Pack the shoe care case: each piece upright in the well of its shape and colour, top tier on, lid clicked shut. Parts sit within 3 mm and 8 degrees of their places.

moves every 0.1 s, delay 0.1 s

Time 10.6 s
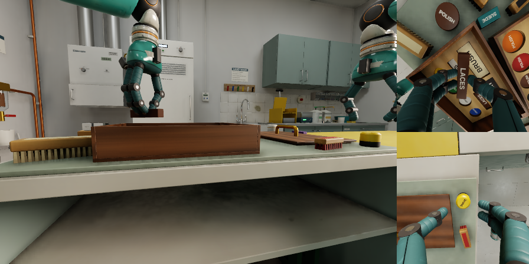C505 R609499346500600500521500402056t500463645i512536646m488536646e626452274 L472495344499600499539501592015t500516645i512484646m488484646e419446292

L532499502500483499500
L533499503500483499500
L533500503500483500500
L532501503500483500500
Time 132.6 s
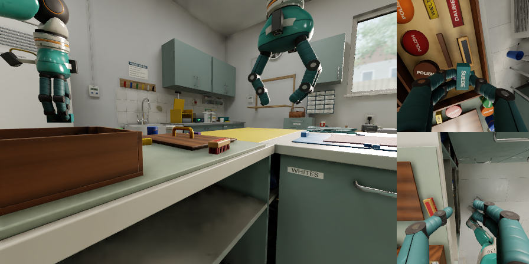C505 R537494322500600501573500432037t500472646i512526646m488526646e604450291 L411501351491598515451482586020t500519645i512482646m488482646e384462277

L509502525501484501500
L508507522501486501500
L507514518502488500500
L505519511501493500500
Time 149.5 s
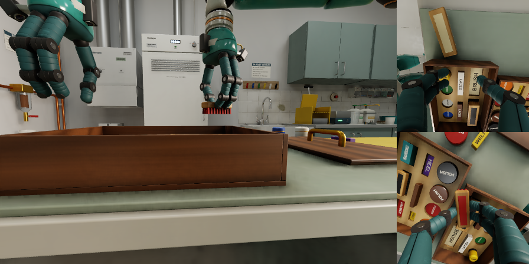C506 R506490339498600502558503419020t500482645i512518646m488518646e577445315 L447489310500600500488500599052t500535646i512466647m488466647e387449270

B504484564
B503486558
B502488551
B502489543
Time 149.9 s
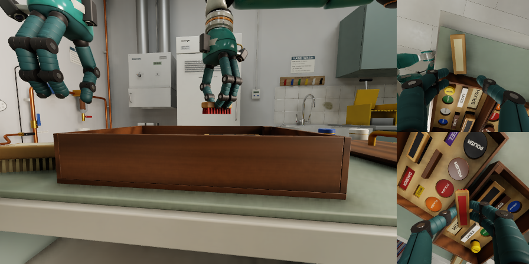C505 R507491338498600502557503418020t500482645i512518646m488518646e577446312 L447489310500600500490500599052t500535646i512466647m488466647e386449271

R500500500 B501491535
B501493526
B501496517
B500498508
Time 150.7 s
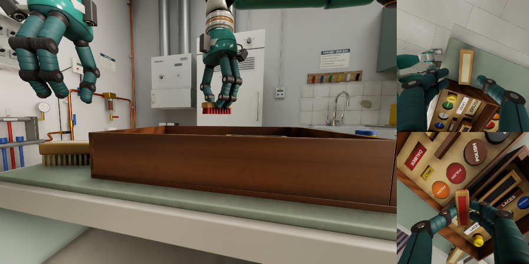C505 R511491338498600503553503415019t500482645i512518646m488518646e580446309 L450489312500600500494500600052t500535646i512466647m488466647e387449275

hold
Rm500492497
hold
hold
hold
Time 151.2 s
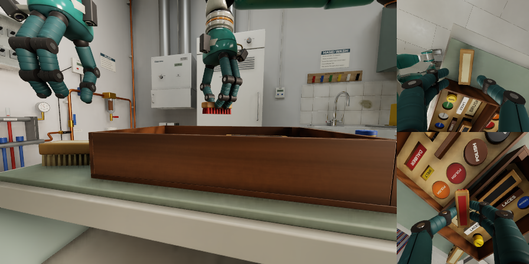C505 R511491338498600503553503416019t500482645i512518646m488518646e580446309 L450489312500600500494500600052t500535646i512466647m488466647e387449275

R501500503500502500500
R501501506500504500500
R502502511501506500500
R503503516502509500500
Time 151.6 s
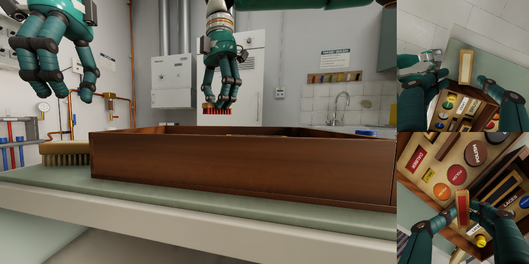C505 R511492341498600503549504413019t500482645i512518646m488518646e580446309 L450489312500600500494500600052t500535646i512466647m488466647e387449275

R504504521502512500500
R504504526502515500500
R504504528502517501500
R504505528503517501500
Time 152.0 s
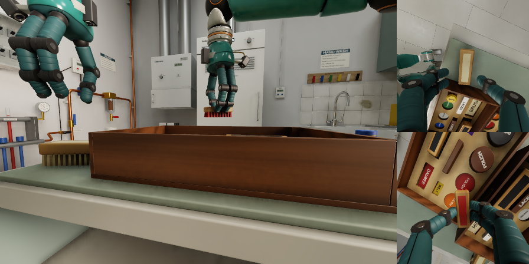C505 R513493352499600506528506404019t500482645i512518646m488518646e577447311 L450489312500600500494500600052t500535646i512466647m488466647e387449275

R504505528503516500500
R504505529502517500500
R504504529502517500500
R505504528503517500500
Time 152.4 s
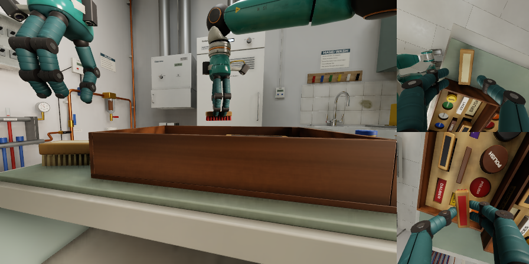C505 R515496364501600509503509400019t500482645i512518646m488518646e572449312 L450489312500600500494500600052t500535646i512466647m488466647e387449275

R505504528503517500500
R505505529503517500500
R503507526503516500500
R503510521503514500500
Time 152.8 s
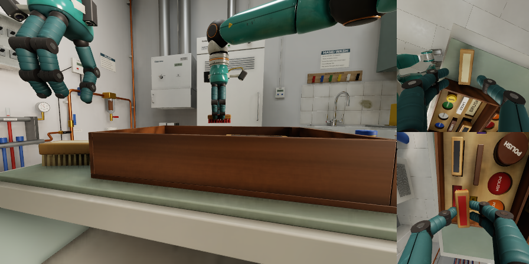C505 R517498377503599512477513403019t500482645i512518646m488518646e564451314 L450489312500600500494500600052t500535646i512466647m488466647e387449275

R502516514502508500500
R501520508
R500517503
R500511500
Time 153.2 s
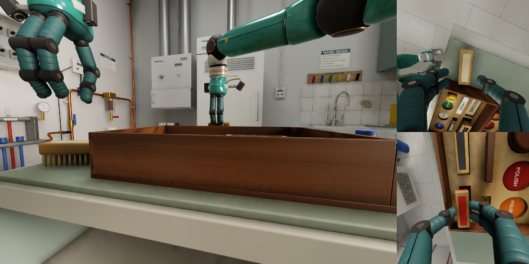C505 R518505381504599513470514406019t500482645i512518646m488518646e562455315 L450489312500600500494500600052t500535646i512466647m488466647e387449275

hold
hold
R500500500
R500500500
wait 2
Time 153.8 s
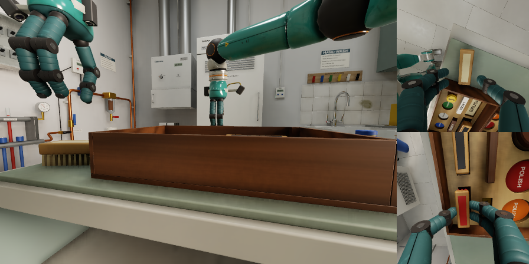C505 R518507381504599514471514406019t500482645i512518646m488518646e562456315 L450489312500600500494500600052t500535646i512466647m488466647e387449275

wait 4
R500501499
R499502498
R500503499
R500503500
R500503500
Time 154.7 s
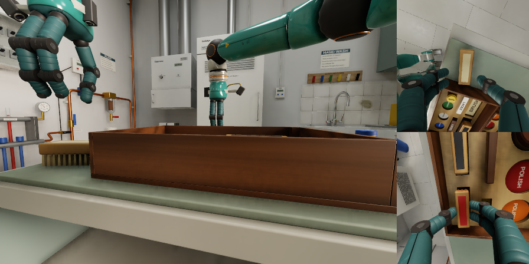C505 R518508380504599514471514406019t500482645i512518646m488518646e563456315 L450489312500600500494500600052t500535646i512466647m488466647e387449275

R500503500
R500503500
R500503500
R500503500
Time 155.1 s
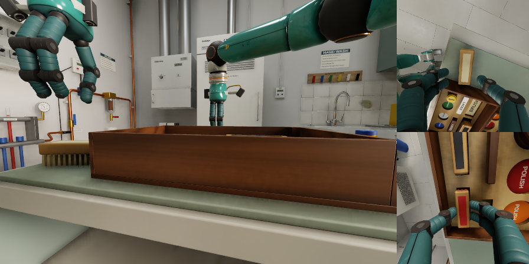C505 R518509380504599514471514406019t500482645i512518646m488518646e563457315 L450489312500600500494500600052t500535646i512466647m488466647e387449275

R500503500
R500503500
R500503500
hold
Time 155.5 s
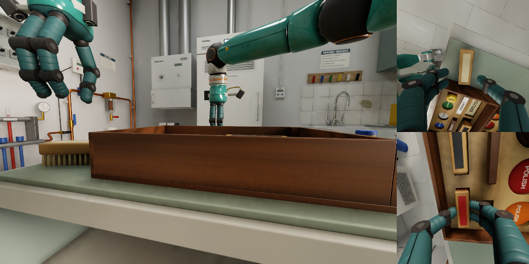C505 R518510380504599514471514406019t500482645i512518646m488518646e563457315 L450489312500600500494500600052t500535646i512466647m488466647e387449275

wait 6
Rt500508498i500493498m500493498
Rt500503499i500497499m500497499
R500500499t500499500i500501500m500501500
Rt500498500i500502500m500502500
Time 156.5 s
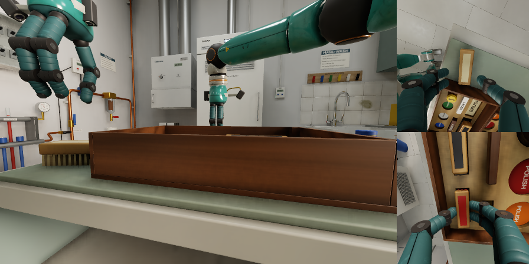C505 R518510380504599514471514406020t500481645i512518646m488518646e564457315 L450489312500600500494500600052t500535646i512466647m488466647e387449275

Rt500498500i500503500m500503500
hold
Rm500501500
Rt500499500i500501500
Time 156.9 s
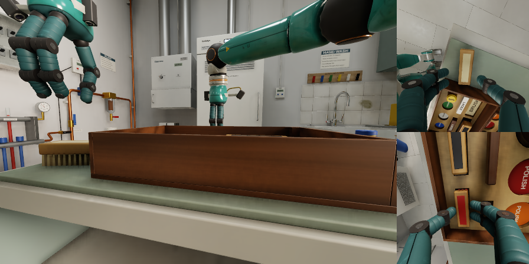C505 R518510380504599514471514406026t500479645i512521646m488521646e564457315 L450489312500600500494500600052t500535646i512466647m488466647e387449275

Rt500498500i500501500m500501500
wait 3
R500496500
R500491500
R500483499
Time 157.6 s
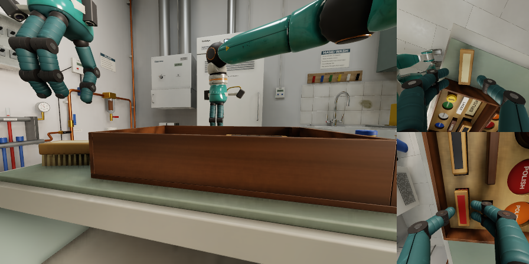C505 R518508380504599514471514406028t500477645i512522646m488522646e563456315 L450489312500600500494500600052t500535646i512466647m488466647e387449275

R502478497
R511477490499502501500
R521482482498503501500
R528489477498503501500
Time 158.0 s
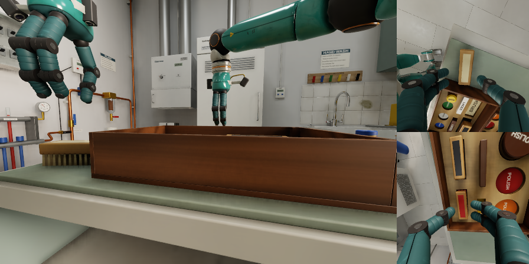C505 R522499376504599512468513406028t500477645i512522646m488522646e570452313 L450489312500600500494500600052t500535646i512466647m488466647e387449275

R530496473498503501500e543492488
R532499472498503500500
R532500471497503500500
R532502471497503501500
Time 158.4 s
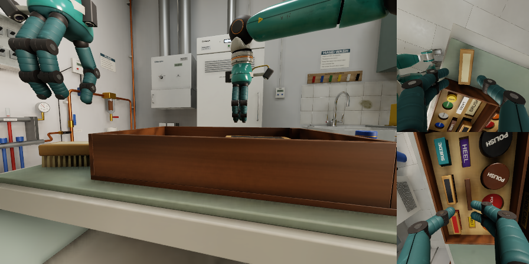C505 R533497362503599510465511407028t500477645i512522646m488522646e586448307 L447488310500600500493500600052t500535646i512466647m488466647e385448273

R531502471497503501500
R531501471497503501500
R531499472498503501500
R531500473498503501500
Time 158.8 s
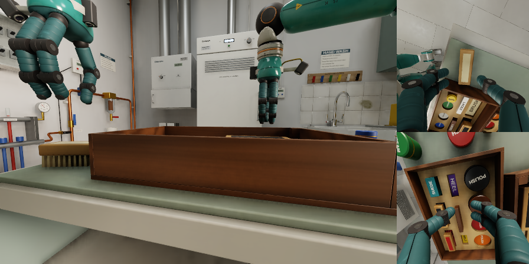C505 R550499350502600507460507409028t500477645i512522646m488522646e605449298 L450490312500600500494500600052t500535646i512466647m488466647e387449275

R532501473497503501500
R532500472497503501500
R532499472497503500500
R531499472497503500500
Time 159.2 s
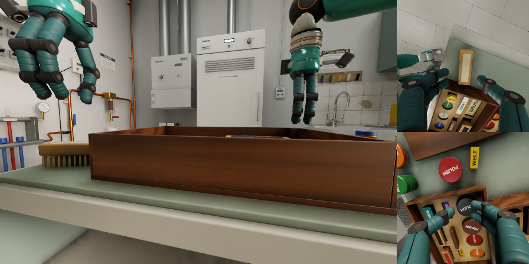C505 R564499338501600504455504411028t500477645i512522646m488522646e618449285 L450490312500600500494500600052t500535646i512466647m488466647e387449275

R531500472498503501500
R531503472498504501500
R529506475498503501500
R519512483498502500500
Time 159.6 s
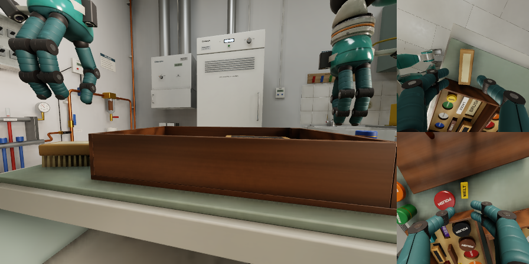C505 R574499325500600501452501412028t500477645i512522646m488522646e625448270 L447488310500600500493500600052t500535646i512466647m488466647e385448273

R509518491
R503517497
R501511500
R500505500
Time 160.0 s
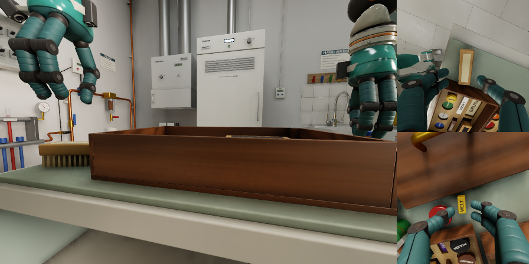C505 R580507323500600500450500413028t500477645i512522646m488522646e629450267 L450490312500600500494500600052t500535646i512466647m488466647e387449275

hold
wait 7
R500501500t500501500i500499500
R500503500t500505498i500496499m500497499
R501505500t500501500i500499500m500500501
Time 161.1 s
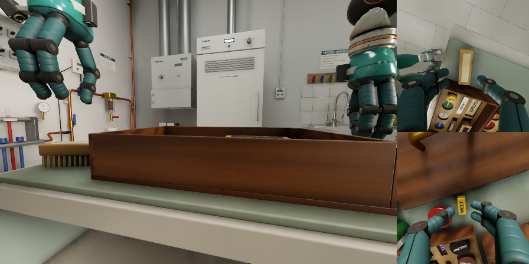C505 R577506323500600500451500413028t500477645i512522646m488522646e627449267 L447488310500600500493500600052t500535646i512466647m488466647e385447273

R501506500t500504499i500497499m500497500
R501506500501500500500t500498501i500501501m500500501
R500505501
R500505501t500498501
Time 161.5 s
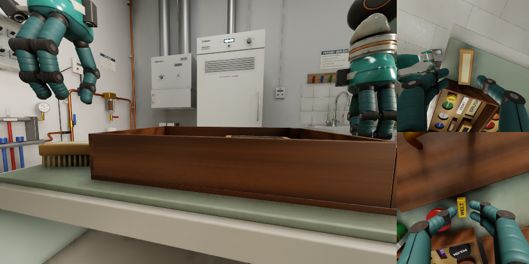C505 R580510323500600501450501413024t500479645i512520646m488521646e629451267 L450490312500600500494500600052t500535646i512466647m488466647e387449275

R500506500501499500500
R500506500
R500505500
R500505500500500499500
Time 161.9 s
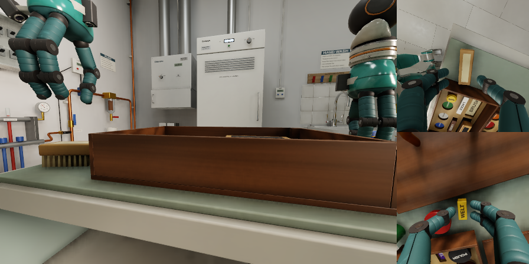C505 R580512323500600502451502413026t500478646i512521647m488521647e629451267 L450490312500600500494500600052t500535646i512466647m488466647e387449275

R500505500
R500505501
hold
hold
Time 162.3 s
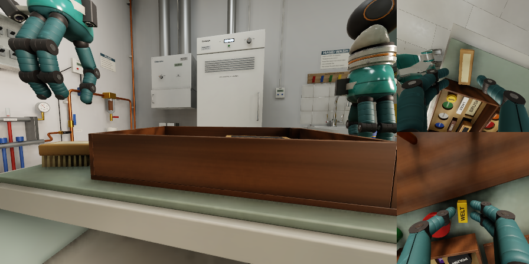C505 R580514324501600502451502413026t500478646i512521647m488521647e629452267 L450490312500600500494500600052t500535646i512466647m488466647e387449275

Rt500502500i500498500m500498500
Rt500505500i500494500m500495500
Rt500505500m500495500
Rt500505500i500494500m500495500
Rt500505500i500494500m500494500
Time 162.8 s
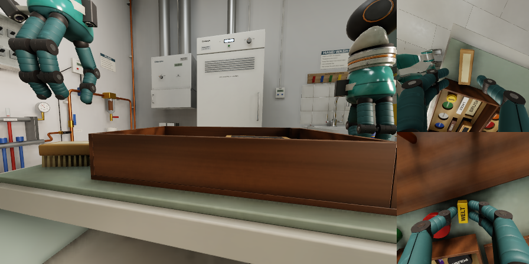C505 R577513323501600502452502413018t500482646i512517647m488517647e627450267 L447488310500600500493500600052t500535646i512466647m488466647e385447273

Rt500501500i500499500m500497500
Rt500504498i500497498m500497498
Rt500507496i500494497m500495497
Rt500510496i500492497m500494497
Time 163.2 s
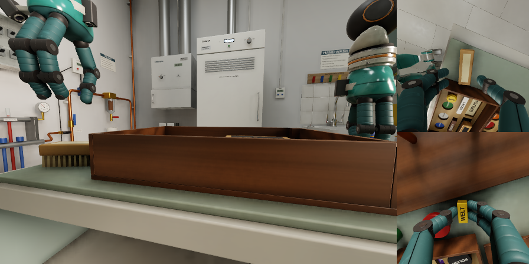C505 R577513323501600502452502413015t500483646i512515647m488515647e627450267 L447488310500600500493500600052t500535646i512466647m488466647e385448273

hold
Rt500508497
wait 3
R500496499
R501490499
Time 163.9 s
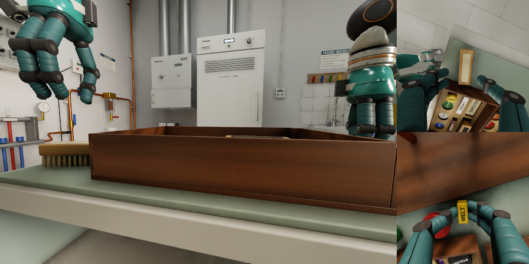C505 R577512323501600502452502413014t500484645i512515647m488515646e627450267 L447488310500600500493500600052t500535646i512466647m488466647e385447273

R500482500
R498476501
R492473505500499500500
R484472512
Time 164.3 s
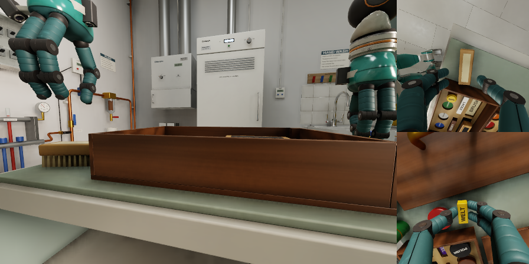C505 R577504324501600502452502412014t500484645i512515647m488515646e626448268 L447488310500600500493500600052t500535646i512466647m488466647e385447273

R475482518500498500500e483495528
R468492523500497500500
R464497524500497500500
R464500523500497500500
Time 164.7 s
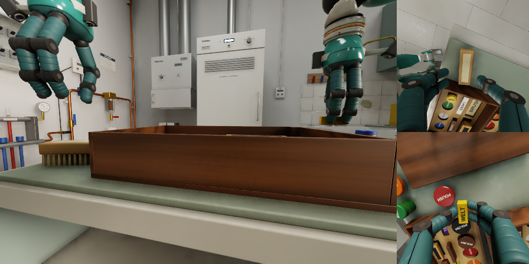C505 R568498332501600502454502411014t500484645i512515647m488515646e620448282 L450489312500600500494500600052t500535646i512466647m488466647e387449275

R465501523500497500500
R465500523501497500500
R465500524501496500500
R466500525500497500500
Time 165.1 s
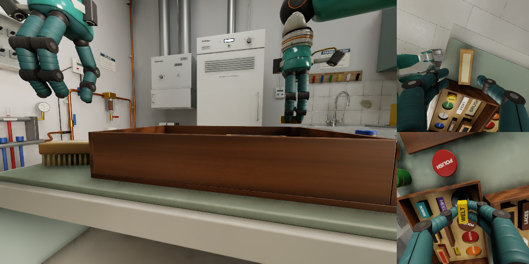C505 R552498343501600502458502409014t500484645i512515647m488515646e607449296 L450489312500600500494500600052t500535646i512466647m488466647e387449275

R465501525500497500500e465498524
R465502524501497500500
R465501524501497500500
R465502523500497500500
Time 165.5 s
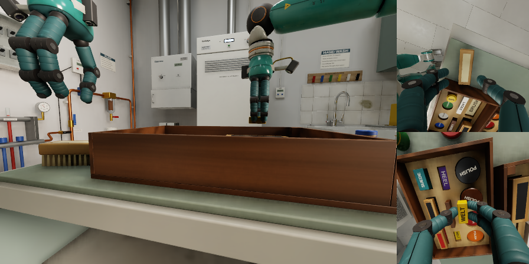C505 R538499352501600502462502407014t500484645i512515647m488515646e595449304 L450489312500600500494500600052t500535646i512466647m488466647e387449275

R465500524501497500500
R464500525501497500500
R466504523501497501500
R470510520501497501500
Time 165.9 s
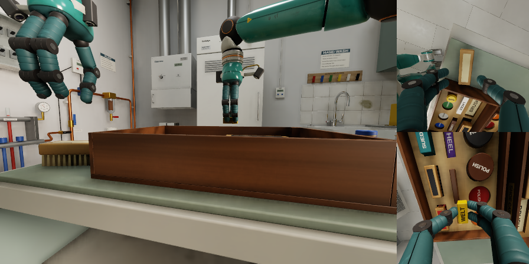C505 R521499365501600501467502406014t500484645i512515647m488515646e571451313 L450489312500600500494500600052t500535646i512466647m488466647e387449275

R481517514501498500500
R491522507
R498519502
R500512500
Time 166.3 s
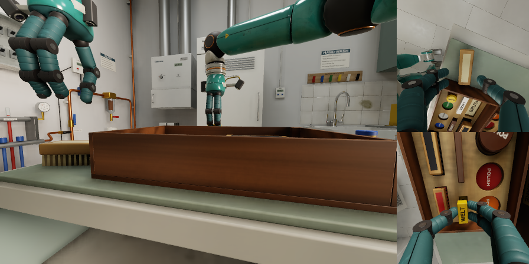C505 R514507370501600502469502405014t500484645i512514647m488515646e565456315 L450489312500600500494500600052t500535646i512466647m488466647e387449275

hold
R500501500
hold
hold
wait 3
